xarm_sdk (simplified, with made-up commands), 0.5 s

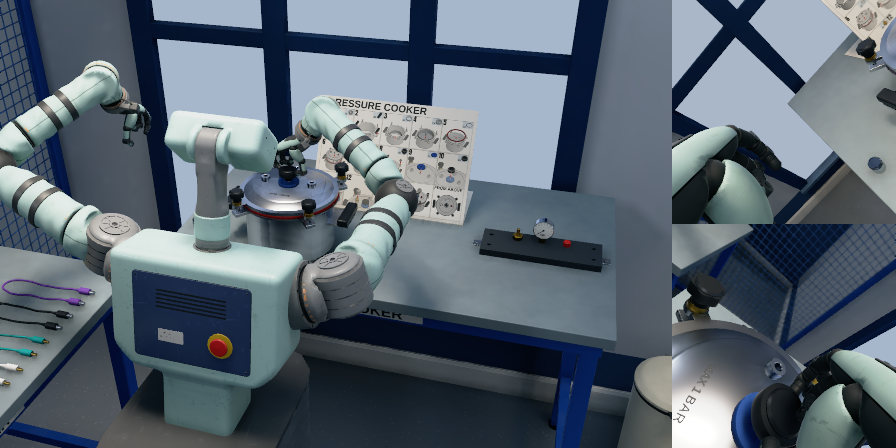R 578 44 1045, 0 -1 -100, 29 96 -1, 24, tips 13 14 90, 13 66 91, 6 36 60. L 474 380 1141, -1 0 -100, -100 0 1, 37, tips 13 -5 95, 13 -73 96, 6 -36 62. Base. Camera -988 -570 1924, 81 26 -52, 30 -96 -1
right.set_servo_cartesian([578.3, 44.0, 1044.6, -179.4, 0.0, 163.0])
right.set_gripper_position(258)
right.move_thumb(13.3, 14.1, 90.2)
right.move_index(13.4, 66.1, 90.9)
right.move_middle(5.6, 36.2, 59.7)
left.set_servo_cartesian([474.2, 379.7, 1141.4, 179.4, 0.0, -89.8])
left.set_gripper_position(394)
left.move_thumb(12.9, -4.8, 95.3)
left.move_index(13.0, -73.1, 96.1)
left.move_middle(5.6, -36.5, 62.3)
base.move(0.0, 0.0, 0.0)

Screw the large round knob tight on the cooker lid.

right.set_servo_cartesian([576.9, 43.2, 1044.6, -180.0, 0.3, 99.6])
right.set_gripper_position(104)
right.move_thumb(13.9, 20.6, 89.5)
right.move_index(14.4, 58.0, 89.0)
right.move_middle(5.6, 36.2, 56.1)
left.set_servo_cartesian([474.2, 380.7, 1141.1, 179.4, 0.0, -89.8])
left.set_gripper_position(393)
left.move_thumb(13.1, -4.2, 95.7)
left.move_index(13.0, -73.1, 96.0)
left.move_middle(5.7, -36.5, 61.7)
